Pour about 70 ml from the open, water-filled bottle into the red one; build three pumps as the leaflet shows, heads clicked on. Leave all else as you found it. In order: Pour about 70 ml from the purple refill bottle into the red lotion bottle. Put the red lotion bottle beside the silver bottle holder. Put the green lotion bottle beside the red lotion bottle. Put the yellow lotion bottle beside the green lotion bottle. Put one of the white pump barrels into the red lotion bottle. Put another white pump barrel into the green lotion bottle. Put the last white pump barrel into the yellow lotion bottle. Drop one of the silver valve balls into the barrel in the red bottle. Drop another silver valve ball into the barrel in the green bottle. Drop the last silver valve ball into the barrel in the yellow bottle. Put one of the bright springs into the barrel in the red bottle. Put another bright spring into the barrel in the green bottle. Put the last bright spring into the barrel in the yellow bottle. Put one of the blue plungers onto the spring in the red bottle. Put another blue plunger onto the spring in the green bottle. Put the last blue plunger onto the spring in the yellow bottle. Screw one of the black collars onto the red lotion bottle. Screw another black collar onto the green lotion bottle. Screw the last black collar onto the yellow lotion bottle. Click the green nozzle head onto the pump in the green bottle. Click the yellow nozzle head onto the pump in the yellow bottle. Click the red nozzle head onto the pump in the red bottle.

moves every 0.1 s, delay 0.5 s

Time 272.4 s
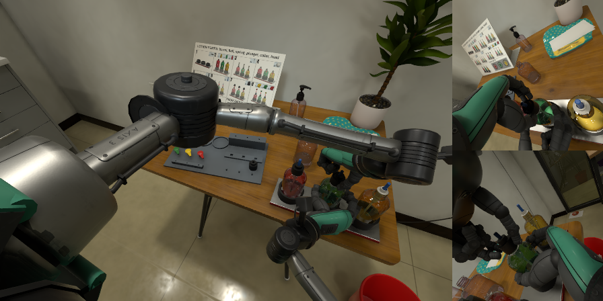C545 R562617324534526590594501465055t515508624i524577626m506578625r490543556l478542551e563605217 L562602324498600503505503400032t514477625i523430625m507429625r490460566l479461559e481544317 E527539

L500500500500504500500m500505500
L500500500499514500500t500497500i500502500m500501500
L500500501499526500500t500492499i500505500m499502499r500500499l500500499e480492511
L500500501499539500500t500491498m499503498r500500497l500500497
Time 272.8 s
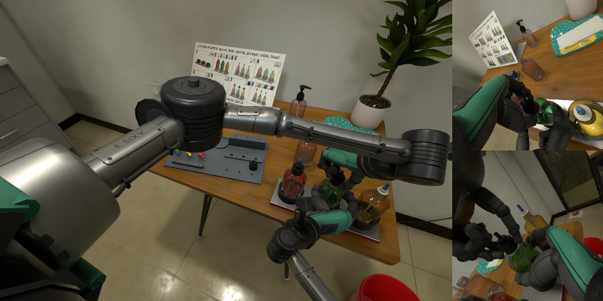C545 R563617324534526590594501465055t515508624i524577626m506578625r490543556l478542551e563605217 L562602324497600502516503401026t515477625i524435626m507436625r490460566l479461559e484545316 E527539

L499500500500547500500t500491498i499506499m500504498l501500497e461490516
L499501500500550499500t500490498i499506498r500500497
L499500500499550499500t500490497i499507497m500504498r500500497l501499498e458492511
L500500501499550499500t501488497i499508497m500505498l500500498
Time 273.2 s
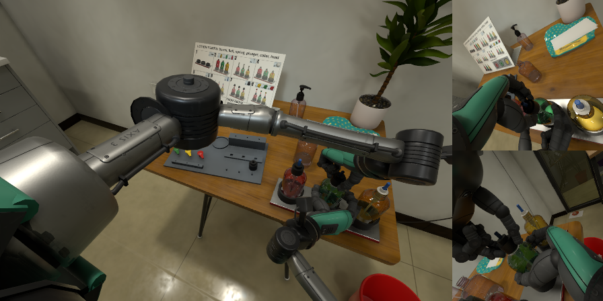C545 R563617324534526590594501465055t515509624i524577626m506578625r490543556l478542551e563605217 L562602324497600502503502400024t515476625i524436625m507439626r490460566l479461559e482544317 E527539

L500500501499549499500r500500497l500500498
L500500501499546499500t500488497l500500498e479494503
L500499501499543499500r500499497l500499498e489490502
L501499501499540499500l500499498
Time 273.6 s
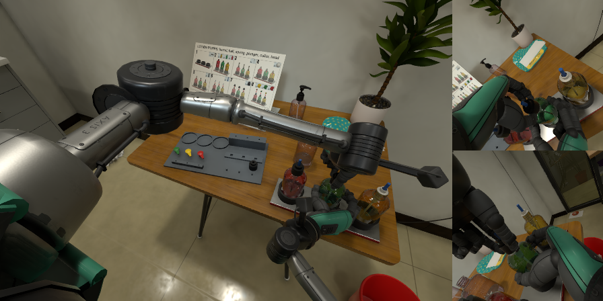C545 R563617324534526590594501465055t515509624i524577626m506578625r490543556l478542551e563605217 L562602324499600504441503419022t515475624i524436626m506440625r490460562l479461556e467541323 E527539

L501499502499538499500
L500499502499538499500r499499498l500499499
L500500501500540500500
L500500500500543500500
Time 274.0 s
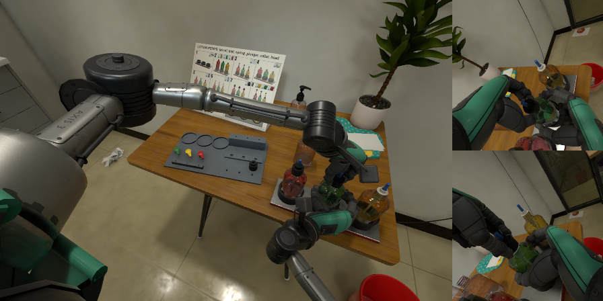C545 R562617324534526590594501465054t515508624i524577626m506578625r490543556l478542551e563604217 L562603324501600504403502474021t516474624i524436625m506440625r491460559l479460554e455538325 E527539

L501500500499547500500
L501499500499548500500
L501499499499540500500
L500499499499530501500
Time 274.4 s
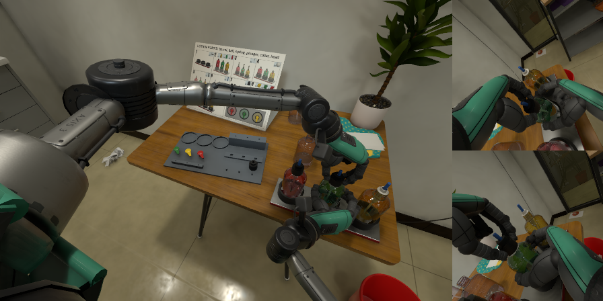C545 R562617324534526590594501465055t514508624i524576626m506578625r490543556l478542551e563605217 L563603324503600502404502529021t516474624i524436625m507440625r490458557l478459552e455540325 E527539

L499499499500517501500t499491498m500503499r500499499l500500499
Ri499495499m500494499 Lt499493498i499507498m500502499
Lt499492498m500503499
Lt500491498i498508498r500499500
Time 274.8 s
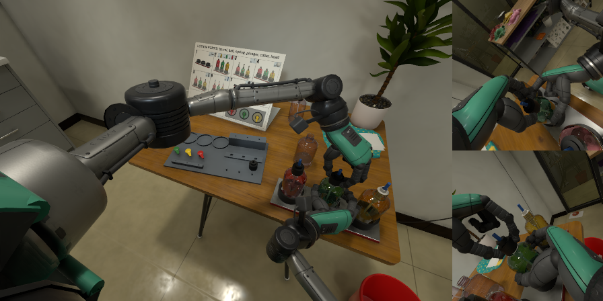C545 R562617324534526590594501465055t514508624i524576626m506578625r490543556l478542551e563604217 L563603324505600500441503581021t516474624i524436625m507440625r490458556l478459551e468548322 E527539

Lt500492499i499506499
Lt500497500i500502500m500501500
Lt500501500i501500500m500499500r500501500
Lt500502500i500499500m500499500
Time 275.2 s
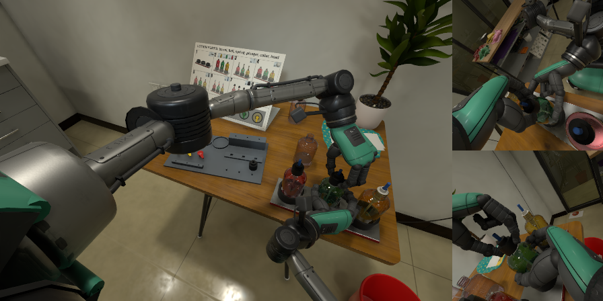C545 R562617324534526590594501465055t514508624i524576626m506578625r490543556l478542551e563604217 L563603324504600499459503591022t515474624i524436625m507439625r490458555l478458551e478548318 E527539

Lt500502499i500498499m500498499
Lt500503499i500498499m500498499
Lt500506500i500494500m500493500r500500501l500501501
L500499500i499493500m500488500r500501502l500501503
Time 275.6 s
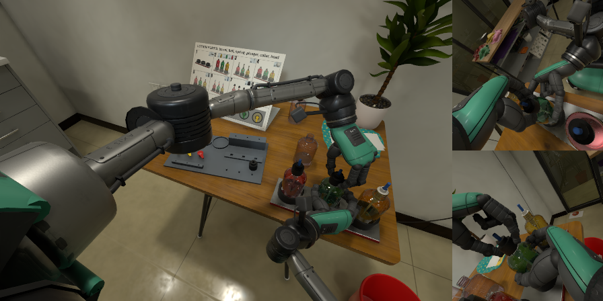C545 R562617324534526590594501465055t514508624i524577626m506578625r490543556l478542551e563604217 L563603324504600499459503591023t515474624i524435626m507439626r490457556l478459551e478548318 E527539

Lt500502501m500489500r500501506l501502506
Li499498500m500496500r500501504
Ll501500502
Li500501500r500501505l500500502
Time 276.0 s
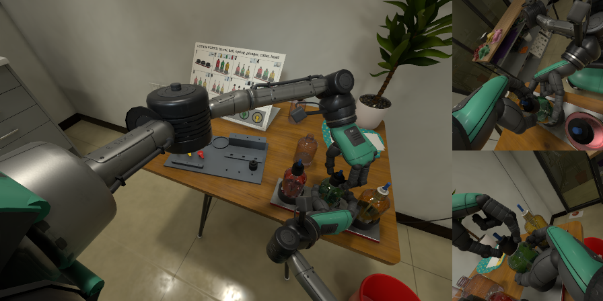C545 R562617324534526590594501465055t515508624i524577626m506578625r490543556l478542551e563605217 L563603324504600499459502591029t515477624i525431625m507435625r490458556l478459551e478548318 E527539

L500500500500498500500
L500500500500490500500e488498505
L499500500500479500500l501500502
L499500500500466500500
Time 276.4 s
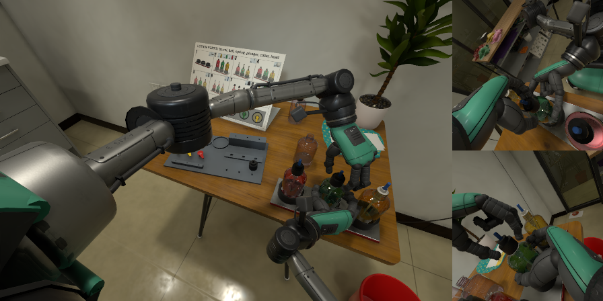C545 R563617324534526590594501465055t515508624i524577625m506578625r490543556l478542551e563605217 L563602324504600499459502591041t515481625i524425625m507425625r490459561l478461556e478548318 E527539

L498501500500456500500e455495513
L498500500500454500500
L499499500500455499500
L500499499500458499500e478477506
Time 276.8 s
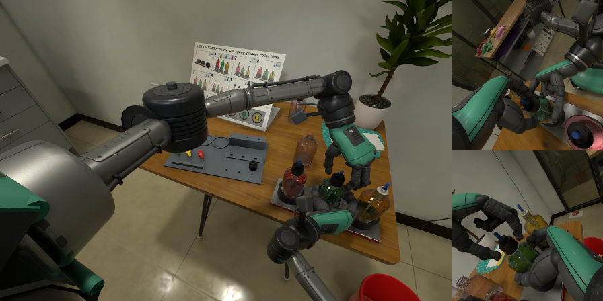C545 R562617324534526590594501465055t515508624i524577625m506578625r490543556l478542551e563605217 L563603324503600499451502587039t515480625i524426625m507426625r490460565l478461558e476548319 E527539

L500499499500461499500
L499500498500462500500e493493501
L499500498500460500500e497513499
L499500499500456500500
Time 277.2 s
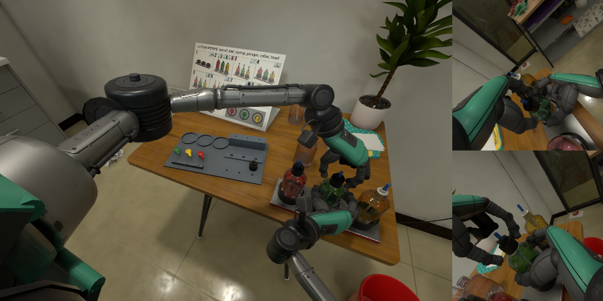C545 R563617324534526590594501465055t515508624i524577625m506578625r490543556l478542551e563605217 L563603325502600502414501551039t515480625i524426625m507426625r490460566l479461559e460546324 E527539

L500500500500452500500
L501500500500450500500
L501500499501449501500
L500500499501449502500e541506490
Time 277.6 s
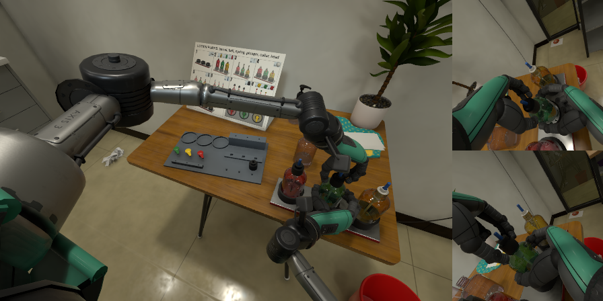C545 R563617324534526590594501465055t515508624i524577625m506578625r490543556l478542551e563605217 L562603324502600503401502489039t515480625i524426625m507426625r490460566l479461559e454538325 E527539

L500500499501449501500
L500500499501450501500t500498500i500502500m500502500e545501484
L499500499500457502500t500494500i500505500m500505500
L499499499500467502500i500505500m500505500
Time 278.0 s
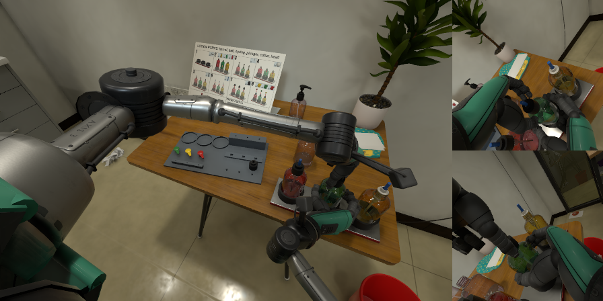C545 R562617324534526590594501465055t515508624i524577625m506578625r490543556l478542551e563605217 L562602324501600503423503436039t515480625i524426625m507426625r490460566l479461559e459544324 E527539

L499500498500481502500t500495500i500505500m500505500
L500500499500492501500t500501500i500505500m500505500
Lt501501500i500505500m500505500
Li500505500m500505500
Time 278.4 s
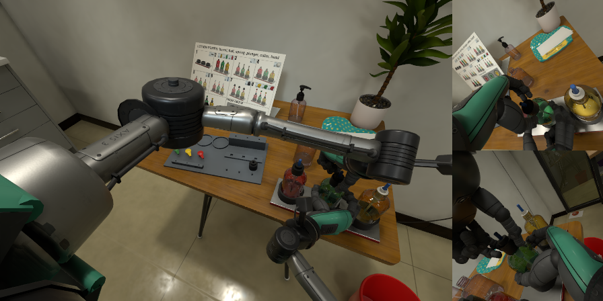C545 R562617324534526590594501465055t515508624i524577625m506578625r490543556l478542551e563604217 L562603324499600503492503400037t515479625i524427625m507427625r490460566l479461559e475546320 E527539

Li500506500m500505500
L500500500500501500500i500500499m500505500
L500500500500508500500m500506500
Ri499493499m501494499 L499500500500518500500t501493499i499504499m500501499
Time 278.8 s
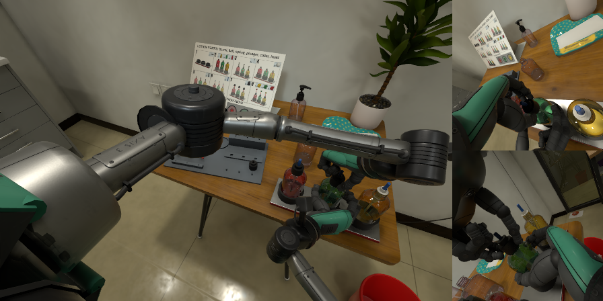C545 R563617324534526590594501465055t515508624i524577626m506578625r490543556l478542551e563605217 L562603324497600502516502401027t514476625i524434625m507434625r490460566l479461559e484547315 E527539

L499500500500532500500t501488498i499507499m499503498r500499498l500500498e473491514
L499501501499543500500t500489498m499502498r500500497
L499500501499549500500t499489497m500503498r500500497l501500497e458490516
L499500500499550499500t499489497i499507498m500504498r500500497
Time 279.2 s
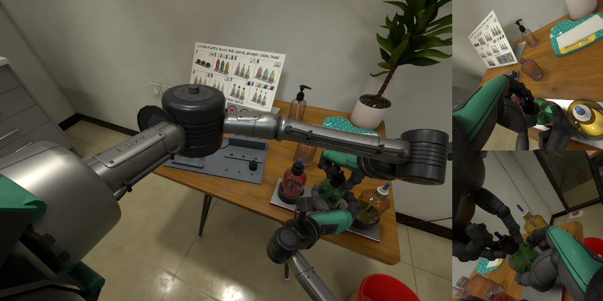C545 R562617324534526590594501465054t515509624i524577625m506579625r490543556l478542551e563605217 L562603324497600502515502401025t515478625i524436625m507439626r490460566l479461559e484547315 E527539

L500500500499550499500t499488497i499508498r500500497l501499498e460493510
L500500501499550499500t500487497i499509498m500505498r500500497l500500498
L500500501499548499500r500500497l500500498
L500500501499546499500l500500498e483490503
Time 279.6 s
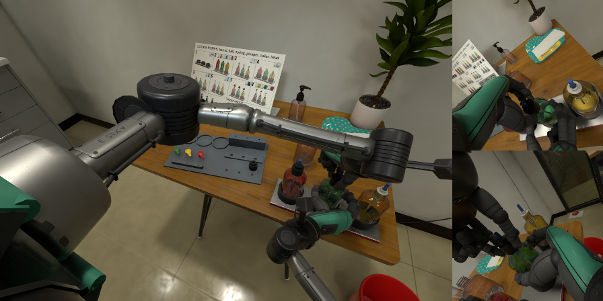C545 R563617324534526590594501465054t515509624i524577625m507579625r490543556l478542551e563605217 L562603324498600503466502406022t516475625i524437626m506439625r490460564l479461557e474545320 E527539

L500500502500543499500r500499497l500499498
L500499502500540499500
L500500502499539499500
L500500502499541500500i498510497r499499499l500499499
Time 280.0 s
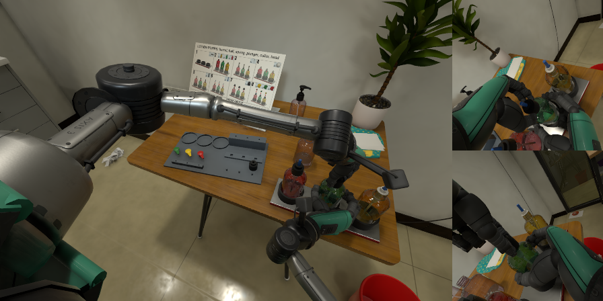C545 R562617324534526590594501465054t515508624i524577625m507579625r490543556l478542551e563605217 L562603324500600504413502451022t515475624i524437626m506439625r490460560l479460555e458542325 E527539

L500500501499543500500e522517495
R501500499 L501500500499545500500
L501500500499548500500t499488497r500498499
L501500500499544500500
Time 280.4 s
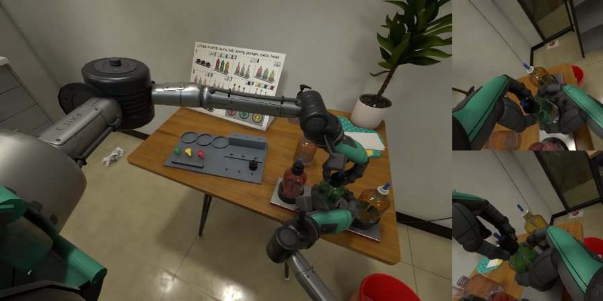C545 R562616324534526590594501465054t514508624i524577625m507578625r490543556l478542551e563605217 L562603324502600503400502509021t515474624i524437626m506439625r491459557l479459552e454540325 E527539

L500499500500535500500
L500499500500522501500
L499499500
hold
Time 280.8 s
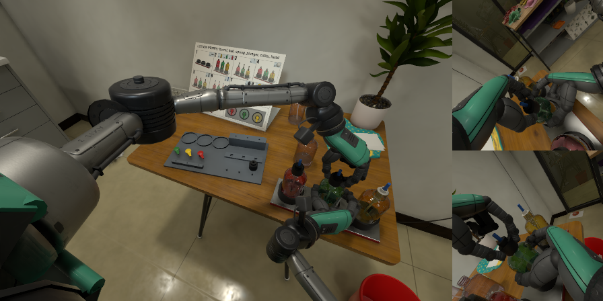C545 R562617324534526590594501465055t514508624i524577625m507578625r490543556l478542551e563605217 L563603324504600501424502565021t515474624i524437626m506439625r490458556l478459551e462547323 E527539

hold
L499499501500500500500m500504499
Lt500494499i499505499m500502500
Lt500501500i500499500m500500499
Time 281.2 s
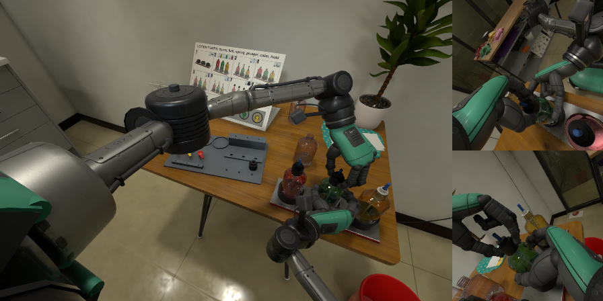C545 R562617324534526590594501465055t515508624i524577625m507578625r490543556l478542551e563604217 L563603324504600499459503591021t515474624i524437626m506439625r490457556l478459551e477549318 E527539

Lm500499499
Lt500502500i500499500m500499500
Lt500502500i500499500m500498500
Lt500504500i500498500m500497500
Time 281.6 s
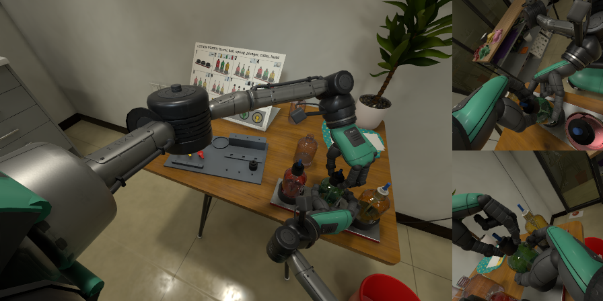C545 R563617324534526590594501465055t515508624i524577625m507578625r490543556l478542551e563604217 L563603324504600499459503591022t515474624i524437626m507439625r490457556l478459551e478549318 E527539

Lt500507500i499490499m500489499r500501502l500501503
Lt500504500i499491498m500489499r500502506
Lt500501500i499494499m500494500r500501504l501503504
Li500500499r500503504l501501504
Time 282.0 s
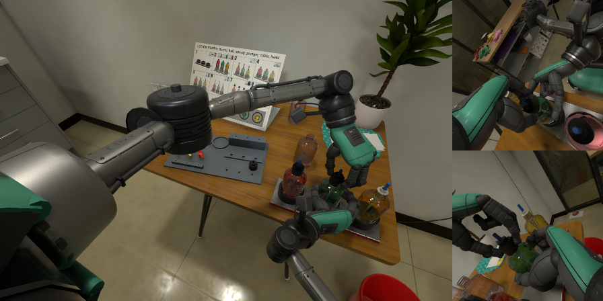C545 R563617324534526590594501465055t515508624i524577625m507578625r490543556l478542551e563604217 L563603324504600499459503591026t515476624i525434626m507436626r490457556l478459551e478548318 E527539

Li500502500r500502504l500501504
hold
L500500500500494500500l500500502e493497504
L500500500500484500500r500499502
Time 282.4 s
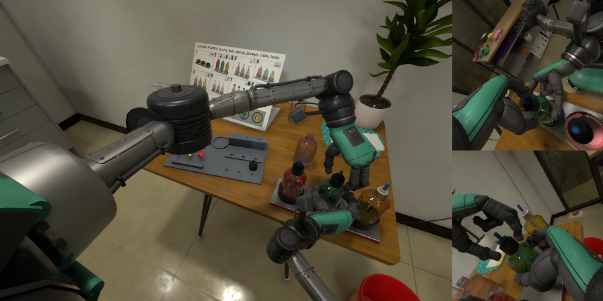C545 R563617324534526590594501465054t515508624i523577625m507578625r490543556l478542551e563605217 L563603324504600499459503591041t515481624i524425625m507426625r490459560l478460554e478548318 E527539

L499500501500471500500
L498500500500459500500
Rt502515499i500494499m499494499 L498500500500454500500e456490512
L499500499500454500500
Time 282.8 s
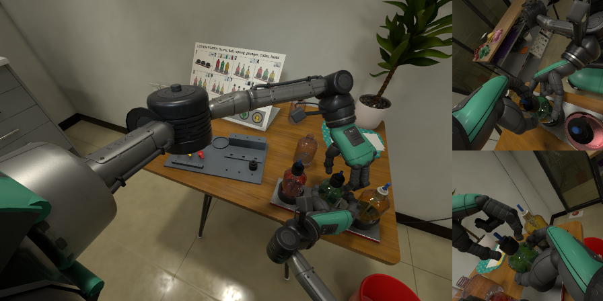C545 R563617324534526590594501465054t515508624i523577625m507578625r490543556l478542551e563605217 L563603324504600499458503591040t515481624i524426625m507426625r490461564l478461558e478548318 E527539

L500499499500456499500
L500499499500460499500
L499499499500462500500e491486502
L499501498500461500500e495506500
